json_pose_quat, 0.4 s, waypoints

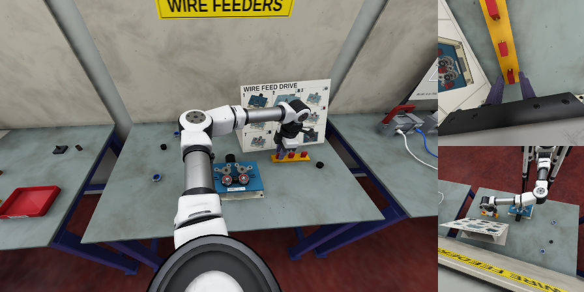R 710 -308 43, 0 0 -100, -100 0 0, 32. Base. Head -4 47. Camera 250 -5 599, 68 -5 -73, -7 -100 0
{"arm": {"position": [0.710, -0.308, 0.043], "rotation": [0.002, -0.708, 0.706, -0.001], "gripper": 0.032}, "base": [0.000, 0.000, 0.000], "head": [-0.068, 0.815]}

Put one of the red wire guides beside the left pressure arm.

{"arm": {"position": [0.710, -0.308, 0.041], "gripper": 0.000}, "head": [-0.061, 0.814]}
